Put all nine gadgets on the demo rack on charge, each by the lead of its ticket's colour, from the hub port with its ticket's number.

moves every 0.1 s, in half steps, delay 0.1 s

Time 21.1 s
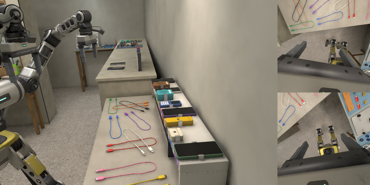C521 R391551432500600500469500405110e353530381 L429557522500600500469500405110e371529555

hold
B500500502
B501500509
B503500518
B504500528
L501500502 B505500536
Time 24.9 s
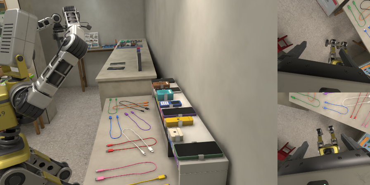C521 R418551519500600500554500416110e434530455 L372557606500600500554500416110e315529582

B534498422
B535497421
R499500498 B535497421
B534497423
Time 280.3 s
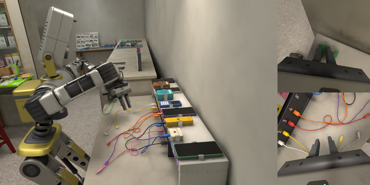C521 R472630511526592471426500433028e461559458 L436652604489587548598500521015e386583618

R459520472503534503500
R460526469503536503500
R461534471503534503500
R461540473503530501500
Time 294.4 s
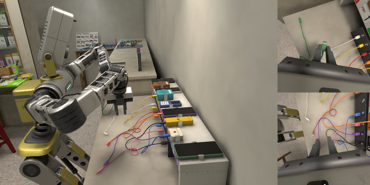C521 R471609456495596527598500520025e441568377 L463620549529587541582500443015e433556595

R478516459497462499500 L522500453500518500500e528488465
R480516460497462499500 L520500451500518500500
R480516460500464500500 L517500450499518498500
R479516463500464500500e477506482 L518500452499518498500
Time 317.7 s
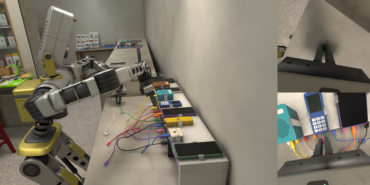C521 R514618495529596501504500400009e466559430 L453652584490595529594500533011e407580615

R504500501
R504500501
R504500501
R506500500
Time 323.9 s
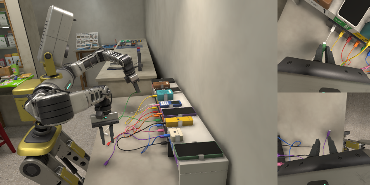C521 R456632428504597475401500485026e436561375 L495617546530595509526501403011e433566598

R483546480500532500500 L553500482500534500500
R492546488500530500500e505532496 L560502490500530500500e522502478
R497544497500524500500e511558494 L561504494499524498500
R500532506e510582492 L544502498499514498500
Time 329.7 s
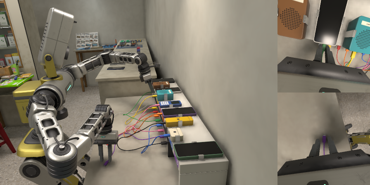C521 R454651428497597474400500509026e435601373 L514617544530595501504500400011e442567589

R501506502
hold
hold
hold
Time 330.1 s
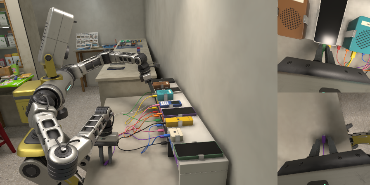C521 R454652428498597474400500509026e435602373 L514617544530595501504500400011e442567589

R500500500500500500474
hold
hold
hold
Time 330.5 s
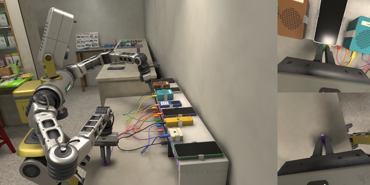C521 R454652428498597475400500509011e435602373 L514617544530595501504500400011e442567589

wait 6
L501500502500500500515
L501500502500500500514
hold
hold
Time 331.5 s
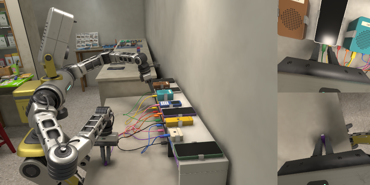C521 R454652428498597475400500509011e435602373 L515617544530595501504500400025e442567589

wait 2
R500492500500498500500 L497494499
R501482502 L493484498
R504464501499494498500 L489470497
R508450499497490499500e511474501 L482462496
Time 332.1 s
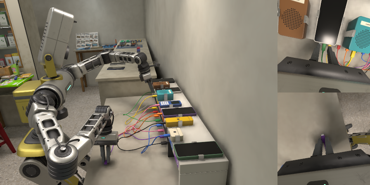C521 R454648428499597474400500506011e436600373 L513614544530595501504500400025e441566589

R513436500498486501500e515456501 L465466489
R515428501500482500500e517444501 L450476483501504502500
R518426498500476500500e509442497 L441490475501508502500
R520428491500470500500e500444494 L441494469501510502500
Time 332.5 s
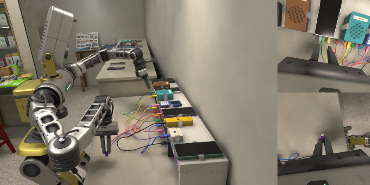C521 R457636428502597474400501495011e438590373 L505609542529596501502500400025e438563592

R526436483501468502500e488444489 L440496465501512502500e487492511
R530448477501466502500e478456484 L440502465501512502500
R535452473500466500500 L443496462500514500500
R535458472500466500500 L442502460499514503500
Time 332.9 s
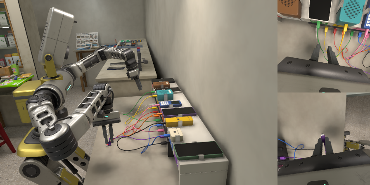C521 R463622425507597476404500472011e435580370 L493608534529596499493501400025e435561594

R534462470500466500500 L444502458499516503500
R534468470500466500500 L446502457501516502500
R534476470500466500500 L449506454501516502500
R537482471500466500500 L453512453501516502500
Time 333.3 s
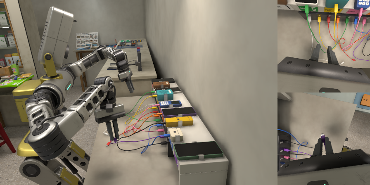C521 R470615418513597479414500449011e430579368 L480608526528596495482501402025e436560593

R537488473500466500500 L454516452501518502500
R538494475500466500500 L456518451501518502500
R537498473500466500500 L458524451499518503500
R535500472500466500500 L460528450499518503500e519498475
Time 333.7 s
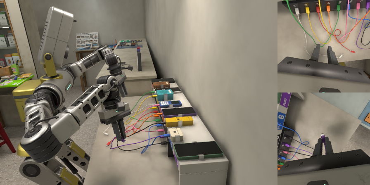C521 R479613411518597483432500427011e427580366 L470613514526596492468501405025e440561589

R535502473500466500500 L461532452501518502500
R537504473500466500500 L463534453500518500500
R539504472501466502500 L466536454500518500500
R542504473500464500500 L466538454501518502500
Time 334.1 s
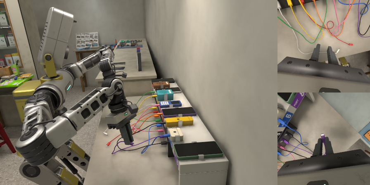C521 R485613406520597488450500414011e425581365 L463619505524596489457501410025e445561582

R544504473500464500500 L468540454501518502500
R546504472500466500500 L468540454498518501500
R549504477500466500500e512494504 L465542457498516501500
R554506480500466500500 L464546461500516500500
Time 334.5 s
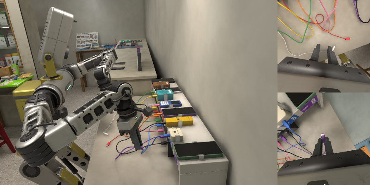C521 R496614400522597495476500403011e426581365 L454629495522597486445500417025e451564573

R562508484500466500500 L467550465500516500500
R567510486500468500500 L468552466500514500500
R565508493499476498500 L474546473500512500500
R556508496499482498500 L480540477500510500500
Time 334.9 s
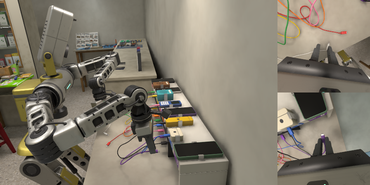C521 R508616397522598500497500400011e433581369 L448638488521597484437501422025e455570564

R540506501499488498500 L486530484498508501500
R526504502500494500500 L491518491
L494508496500502500500
R504500501
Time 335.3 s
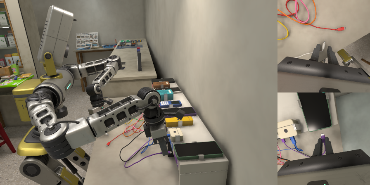C521 R516617397522597501504500400011e438582372 L445644485520597483433500426025e457573561

hold
hold
R501500502500498500500
R503502503
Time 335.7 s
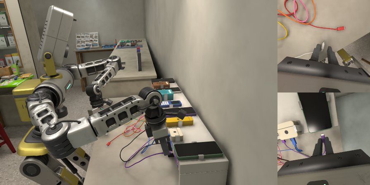C521 R516617397523597501504500400011e438582372 L445644485520597483433500426025e457573561

R508502504501500502500
R509502503
hold
hold
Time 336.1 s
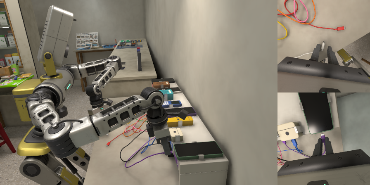C521 R518617397522598502505501400011e440582374 L445644485520597483433500426025e457573561

hold
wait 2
R499500498498500501500
R501500497
hold
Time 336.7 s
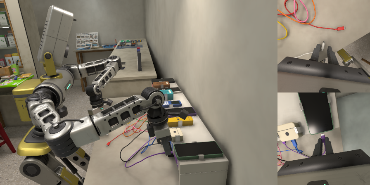C521 R518617397522598501505500400011e440582374 L445644485520597483433500426025e457573561

R504500499
R504500501
R504500501
R504500501
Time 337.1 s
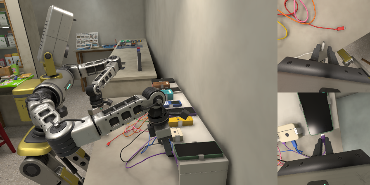C521 R518618397521598501505500400011e440582374 L445644485520597483433500426025e457573561

R506500500
R506500500
R507500502
R507498502
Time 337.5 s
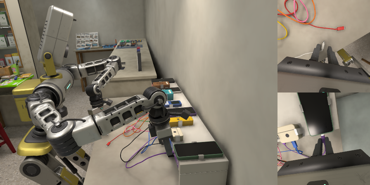C521 R519618397521598501505500400011e441582375 L445644485520597483433500426025e457573561

R509498501
R509500501
R511500501
R511500503
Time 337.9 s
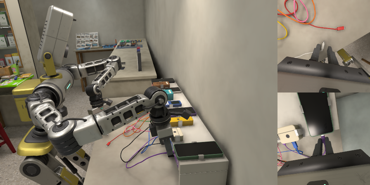C521 R519617397520598501505500400011e442581375 L445644485520597483433501426025e457573561

R511500503
R513500500
R513500500
R513500500
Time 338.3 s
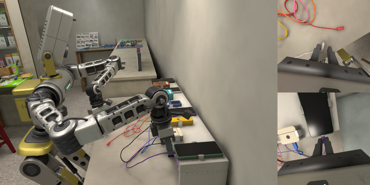C521 R520617397520598501505500400011e443581376 L445644485520597483433500426025e457573561

R513500500
R511500501
hold
R506500500
R504500499
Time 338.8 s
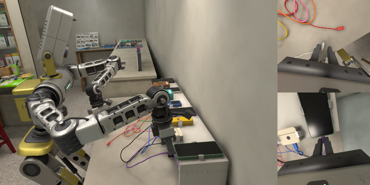C521 R521617397520598501505500400011e443581376 L445644485520597483433501426025e457573561

R500500500
R496500501
hold
hold
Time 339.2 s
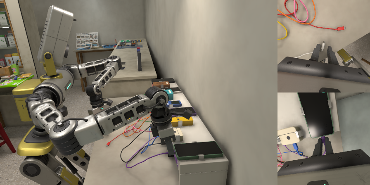C521 R520618397522598500505499400011e442582375 L445644485519597483433500426025e457573561

R496500501501500502500 L501504502
L499510503
L499518503
L497524503
